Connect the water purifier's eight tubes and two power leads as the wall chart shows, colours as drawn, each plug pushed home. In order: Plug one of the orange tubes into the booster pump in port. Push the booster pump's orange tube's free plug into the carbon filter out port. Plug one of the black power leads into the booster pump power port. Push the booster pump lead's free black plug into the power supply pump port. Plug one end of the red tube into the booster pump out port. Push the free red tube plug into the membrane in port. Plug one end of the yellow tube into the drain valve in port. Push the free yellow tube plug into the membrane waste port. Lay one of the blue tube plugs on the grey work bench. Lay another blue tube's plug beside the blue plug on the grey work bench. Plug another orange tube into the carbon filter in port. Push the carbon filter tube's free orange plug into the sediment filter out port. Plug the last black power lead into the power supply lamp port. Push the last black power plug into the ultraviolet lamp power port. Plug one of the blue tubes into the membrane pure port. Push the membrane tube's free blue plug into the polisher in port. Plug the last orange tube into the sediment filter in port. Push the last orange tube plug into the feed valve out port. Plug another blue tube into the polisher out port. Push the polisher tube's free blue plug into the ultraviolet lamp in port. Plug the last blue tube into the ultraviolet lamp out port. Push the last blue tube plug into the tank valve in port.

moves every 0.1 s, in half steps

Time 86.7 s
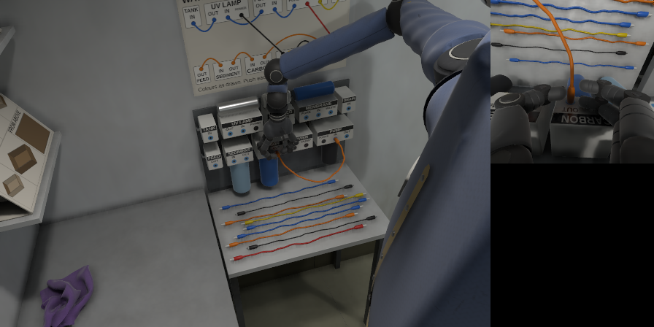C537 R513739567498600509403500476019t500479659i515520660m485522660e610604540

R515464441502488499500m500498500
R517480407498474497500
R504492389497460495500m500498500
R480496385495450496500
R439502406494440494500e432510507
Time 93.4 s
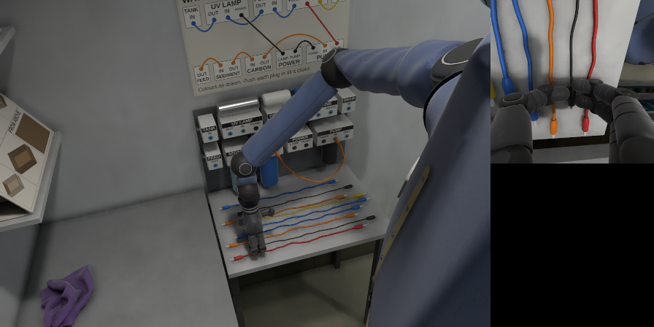C537 R484794499502599490522490403005t500484658i515508661m485516660e562637530

Rt500503500i500497498m500497499
Rt500504499m500496498
hold
hold
hold
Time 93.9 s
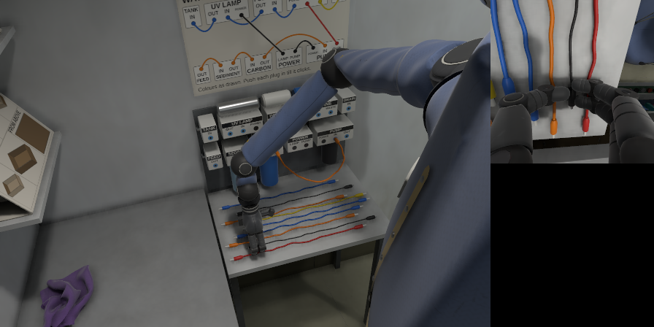C537 R484794499502599490522490403004t500485658i515508661m485515660e562637530

R502500496
hold
hold
R501478497
R496452498
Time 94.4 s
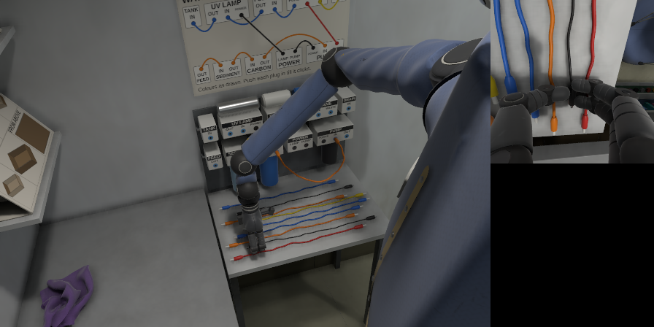C537 R484791499502599490522490403004t500485658i515508661m485514660e562636531

R492424498502504499500i500497498m500497499
R489404493502508499500i500496498
R489390493501508497500t500504498m500496499e508450516
R488380491502510496500i500495497e505446516
R484376493502512496500t500506497m500495498e501448513
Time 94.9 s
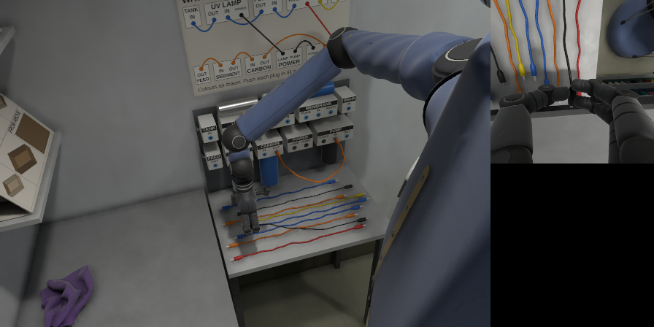C537 R481763499502600492514492401003t500485658i515507660m485514660e567623535

R482376494502512496500i500495497e500448512
R482376497502512496500t500507497i500494497e496450509
R485378498503512493500m500494497e493454507
R485378498503514493500t500508496i500493496e493450507
R486376500504516495500m500493497
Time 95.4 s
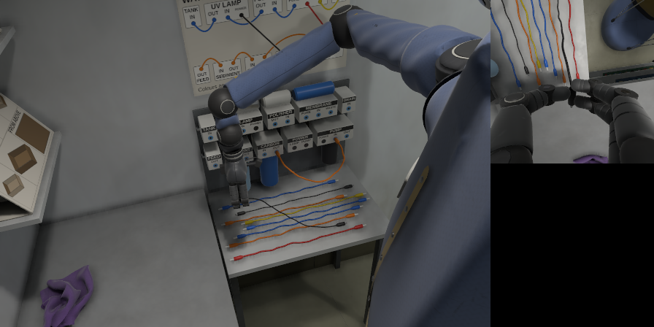C537 R476730499504600494501494400003t500485659i515507660m485514660e568609538

R485370502504524495500t500509495m500492496
R485374507506530494500i500492495
R489388512506534494500
R491408515504534495500t500510494i500491495m500491496e487448501
R491414520504532495500e488428500
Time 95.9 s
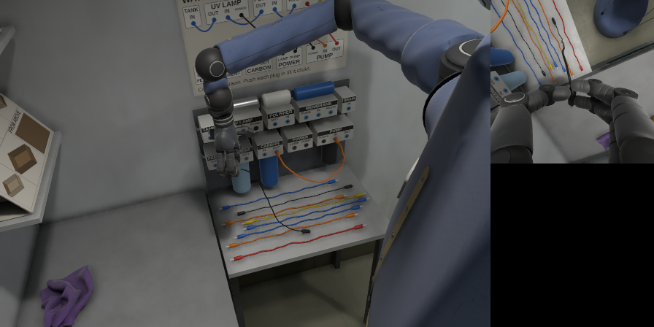C537 R473701502505600497473499404002t500485659i515506660m485514660e567596539

R493412523504534495500e488418496
R496414524507536496500t500512493i500491494m500490495e493420497
R511436533507534496500e508426497
R544478548507534496500e533438500
R572520559505534497500t500513492i500489494m500488494e564478508
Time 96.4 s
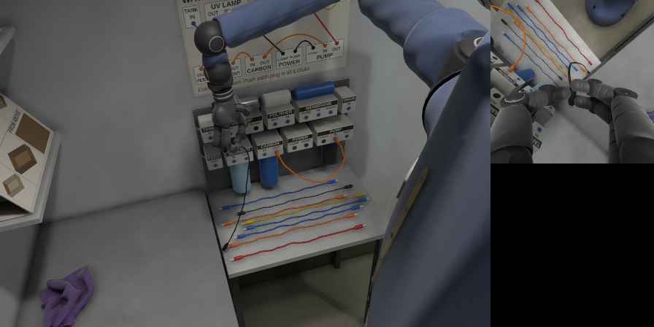C537 R476687512508600500445505416002t500486659i515506660m485514660e570574539

R582544560506530499500e573516511
R584560559508528497500e567534510
R580566554508528497500t500515491i500488492m500487493e566534508
R578566553509526499500
R579564552509526499500
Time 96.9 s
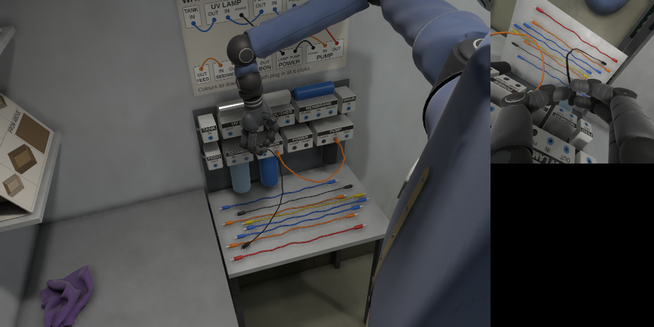C537 R500705530510599504423511437001t500486659i515506661m485514660e589581542

R585562553507526500500
R589558555507524500500
R591554556507522500500e575522496
R593548558507520500500e574516494
R595542558507518500500
